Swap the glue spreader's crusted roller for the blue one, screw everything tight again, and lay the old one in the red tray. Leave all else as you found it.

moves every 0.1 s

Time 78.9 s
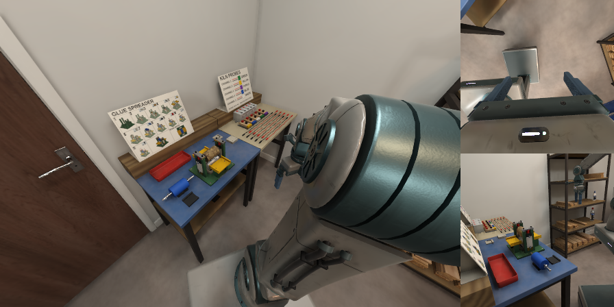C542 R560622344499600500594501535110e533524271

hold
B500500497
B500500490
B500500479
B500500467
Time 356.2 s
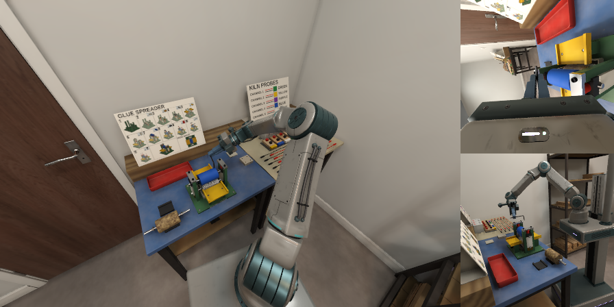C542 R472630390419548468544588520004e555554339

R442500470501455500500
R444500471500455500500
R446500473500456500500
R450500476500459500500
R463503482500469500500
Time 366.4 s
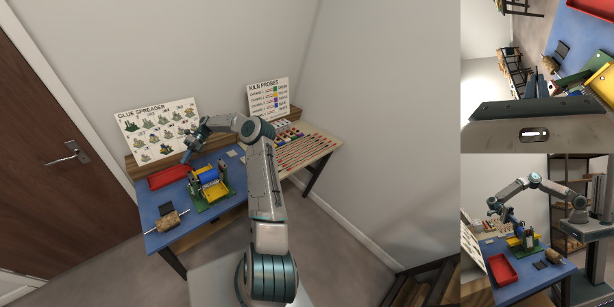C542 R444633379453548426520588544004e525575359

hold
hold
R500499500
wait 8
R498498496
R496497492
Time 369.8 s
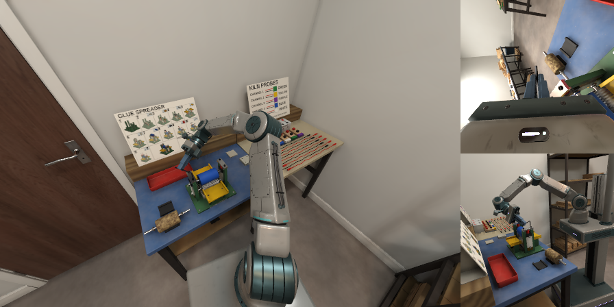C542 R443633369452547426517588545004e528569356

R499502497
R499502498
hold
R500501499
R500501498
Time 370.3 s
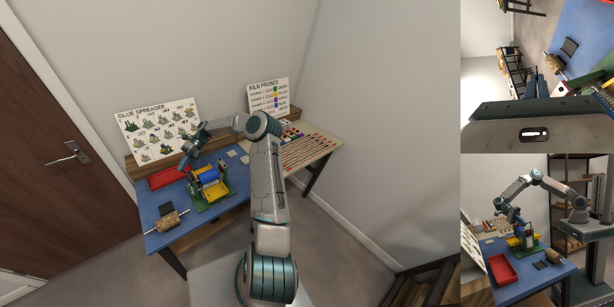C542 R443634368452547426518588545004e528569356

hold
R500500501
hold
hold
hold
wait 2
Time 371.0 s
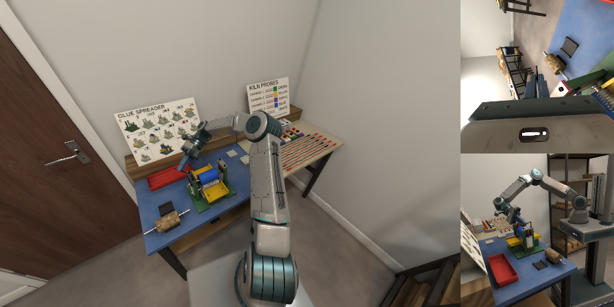C542 R443634368452547426518588545004e528569356

R503500505500511500500
R506501511500522500500
R509501513501527501500
R509501512501527501500
R510501511501526500500
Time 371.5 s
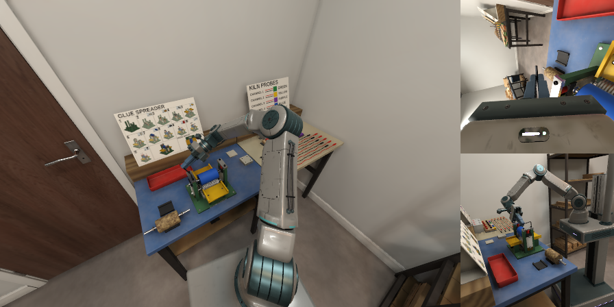C542 R446634374427547450534588534004e539561350

R511501511501526500500
R512500510501526501500
R512501508501525501500
R509501504501516500500
hold
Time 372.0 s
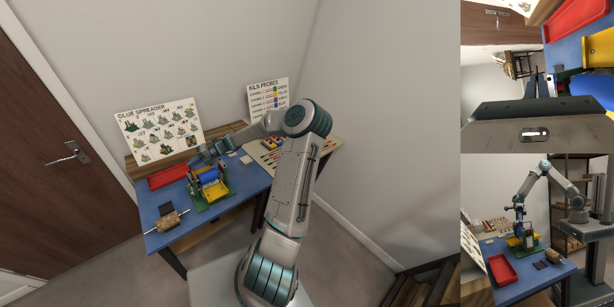C542 R451634378414547482544588519004e551552339

hold
hold
R505500503501511500500
R511500505501522500500
R515500503501527501500
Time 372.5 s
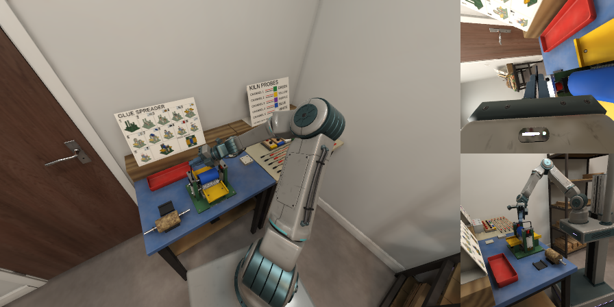C542 R454634379412547500547588510004e555550335

R515500502501527501500
R512501502500521500500
R508502496499513499500e523508493
R505502496499511499500e483478485
R505500499501511499500e461462479
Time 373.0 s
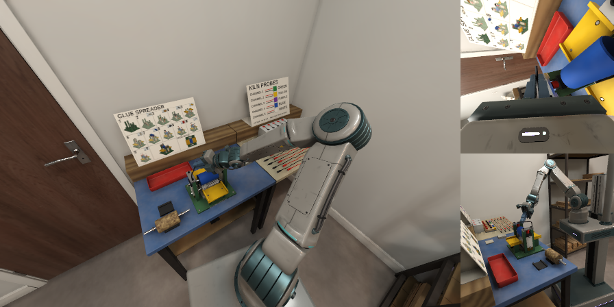C542 R460635378416548527548588493004e567550328

R505498503502511500500e465470481
R504498503e483486490
Re495496497
hold
R500499503501501500500
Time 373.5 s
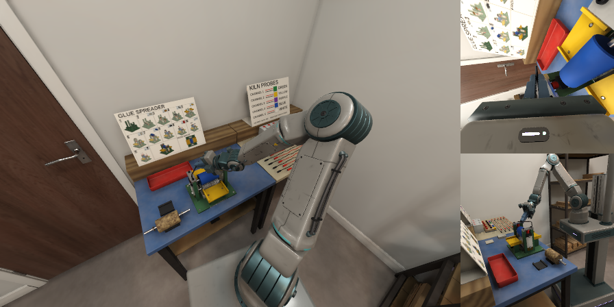C542 R461634378418547533547588490004e558543323

hold
hold
R500493501
R499488499501499500500e506498493
R494490497501493500500e520511504
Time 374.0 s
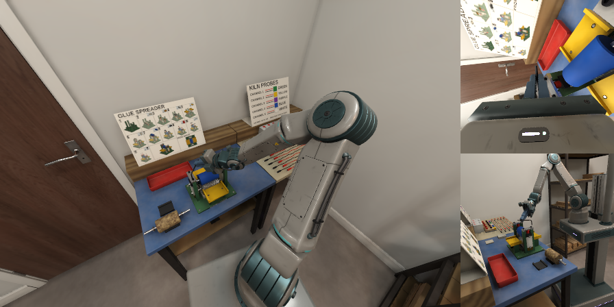C542 R461631378418548533548587492004e559541321

R492494498500487501500e523519514
R492496501500485501500e506511513
R491498499500484500500e485499509
R489498497500482500500
R484498496500472500500
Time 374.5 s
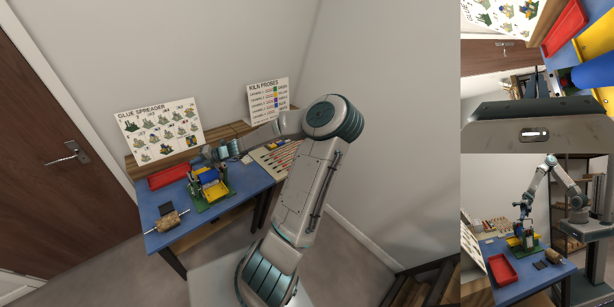C542 R455629377412546506547588507004e558545327

R481499495501462500500
R478500494501455499500
R479500493501450499500
R481501494500449499500
R482502496500450499500
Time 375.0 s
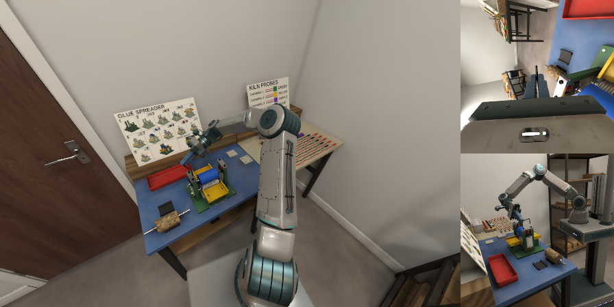C542 R445629374438547437525588541004e537560349

R486503497500458500500
R490506498500471500500
R495506498500485501500
R498502499500494501500
hold
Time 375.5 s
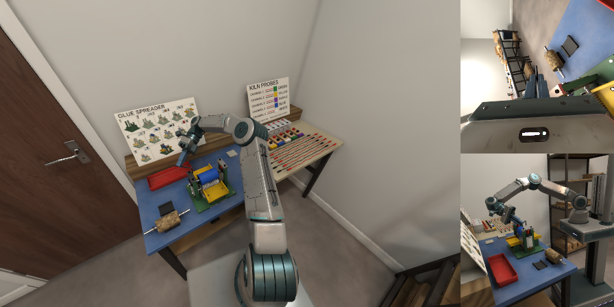C542 R441631373466547419508588548004e519576360

R500499500
hold
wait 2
R500500499
R501500497
R501500495
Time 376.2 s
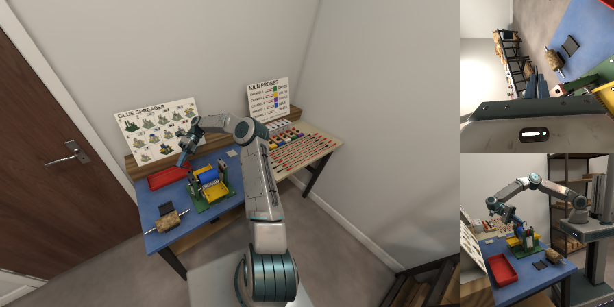C542 R442631372465547419508588548004e519576359

R501500495
R501501494
R502501494
R502501494
R501501495
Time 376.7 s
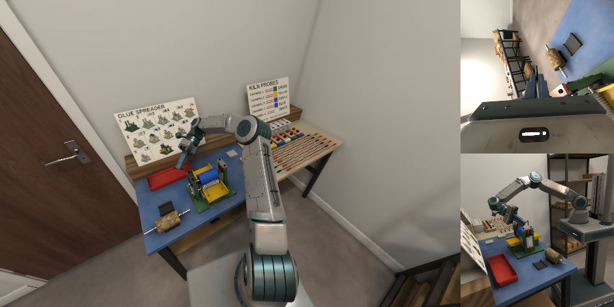C542 R442632369465547419508588548004e521574359

R501501495
R502500495
R502501495
R501502494
R499503495
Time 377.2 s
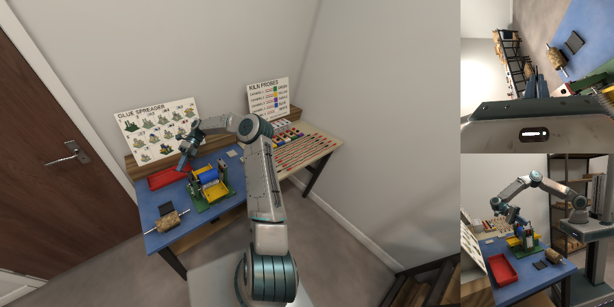C542 R443633366465547419508588548004e522572358

R499502497
R499502498
R500502498
hold
R500501499
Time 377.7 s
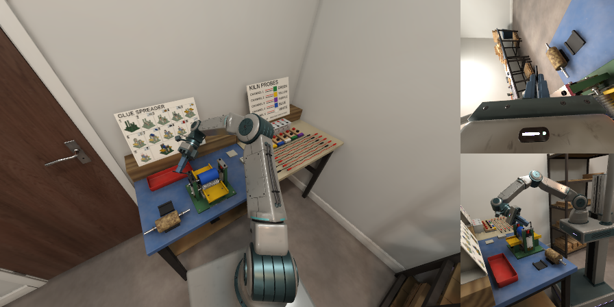C542 R442633365465547419508588548004e522572358

R499501499
R500500500
hold
hold
hold
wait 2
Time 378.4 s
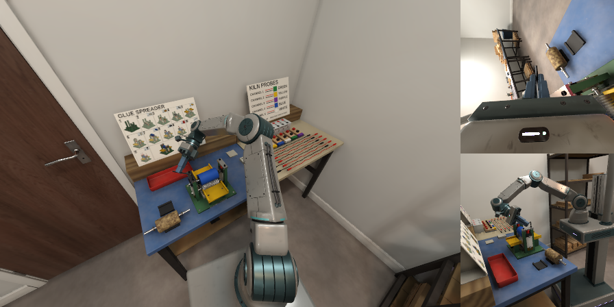C542 R442634365465547419508588548004e522572358

R501500505500510500500
R502501511500520500500
R505500513500524500500
R505501512500524500500
R506501511501523500500
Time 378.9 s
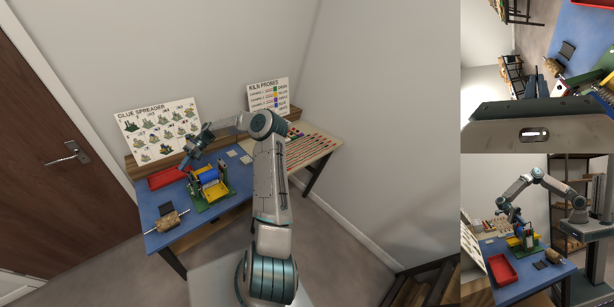C542 R444634370442547434523588542004e533565353

R507500510501522500500
R505500507500514500500
hold
hold
hold
